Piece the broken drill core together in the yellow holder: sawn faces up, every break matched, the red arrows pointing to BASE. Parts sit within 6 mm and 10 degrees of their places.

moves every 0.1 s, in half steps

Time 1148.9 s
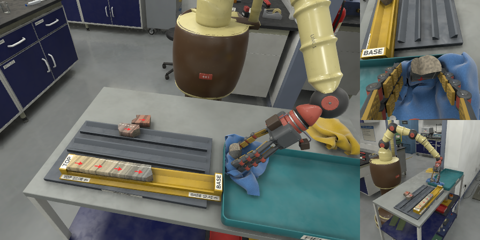C542 R551634359434575498513514598066e569512435

R526456506
R529450506
R527450504500498497500
R517458504501484493500
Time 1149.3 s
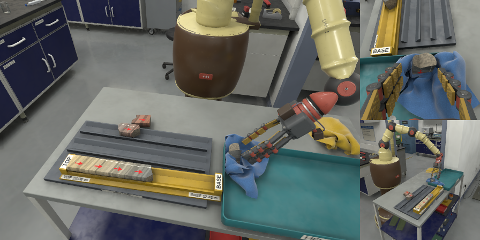C542 R556626360435576498513514598066e571506438

R507464504503470484500
R499468504503458477500
R495470503506454474500
R495474506509452474500
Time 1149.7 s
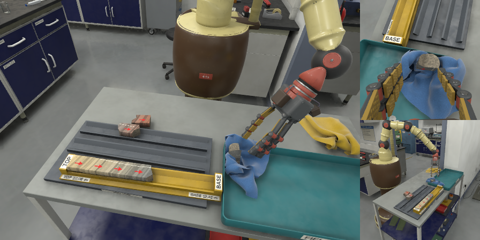C542 R557619361452586482483511598066e565492447

R497476503510450475500
R497474503513450477500
R495476503516452477500
R492482504516450480500
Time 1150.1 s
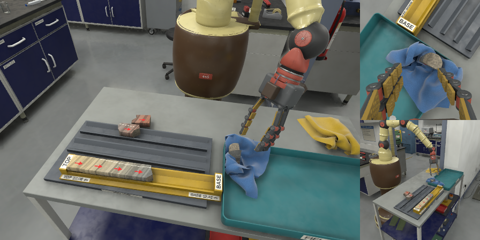C542 R557615361472593477454508588066e557480453

R486490504515448484500
R482498506516448487500
R481502508516448490486
R481504508515448491500
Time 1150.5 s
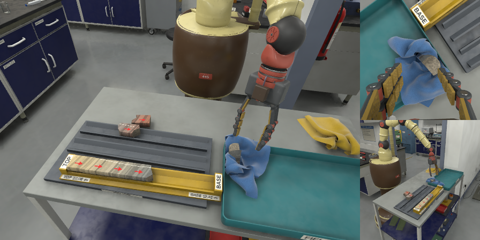C542 R554615362490598481422504562066e550475451

R481504508516446493500
R480502509518446494500
R479500506518446497500
R481500508517448498500
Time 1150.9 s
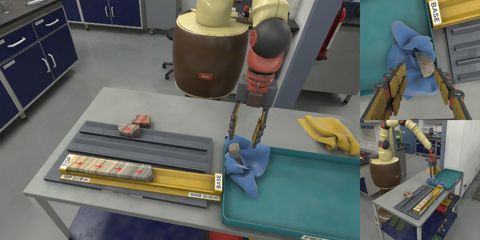C542 R550616363499600492404502528052e545476447

R482502509516454500500
R485500509513464500500
R489500507507474501500
hold
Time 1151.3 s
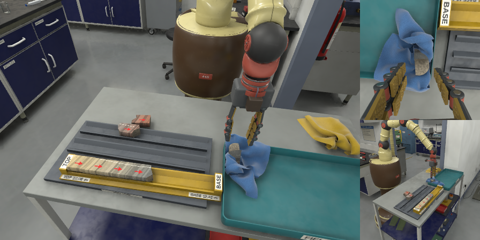C542 R547617364501600499400501505052e543478444

R496498505502496501500
hold
hold
R497512497
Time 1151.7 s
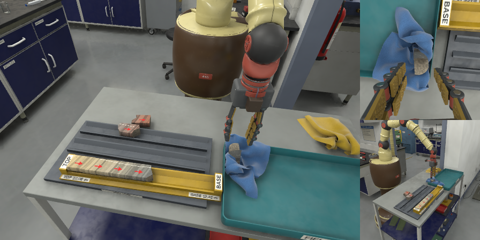C542 R547617364500600500400500504052e543478443

R495526493
R495534493
R497532495
R497528497
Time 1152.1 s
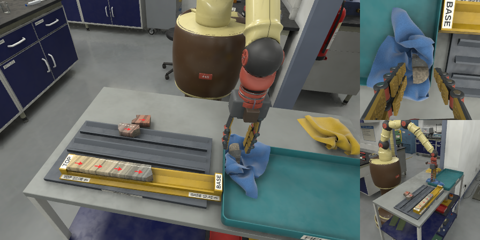C542 R546625362500600500400500504052e543483439

R497524503
R497520503
R499518504
hold
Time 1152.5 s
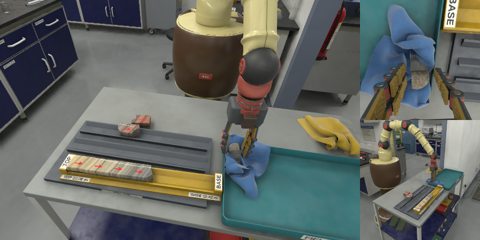C542 R546630363500600500400500504052e543486437

R499500502
hold
hold
R499496502498500499478
hold
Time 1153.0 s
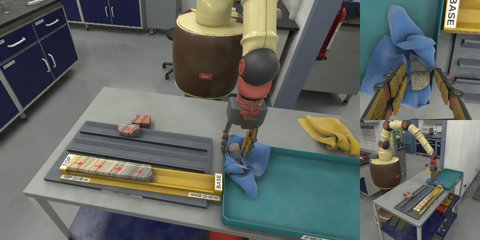C542 R546630362500600500400500504052e543486437

R497496503500500500500
hold
hold
hold
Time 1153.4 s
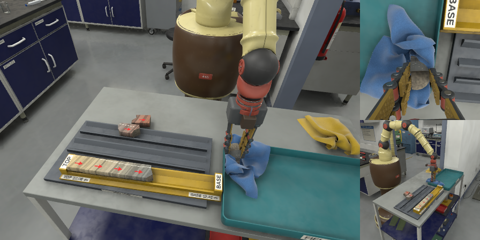C542 R546630362500600500400500504032e543486437

hold
hold
R504482501500500500490
R511464499500500500490
R516446500500500500490
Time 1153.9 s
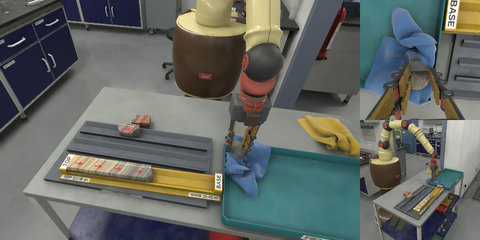C542 R547627362500600500400500504032e544484438

R516436505
R518422512
R519412518
R522406521
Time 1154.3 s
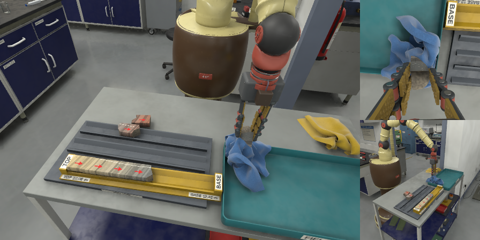C542 R552610365500600500400500504032e545475445

R522406518e508462538
R522406518
R522410523
R528416536
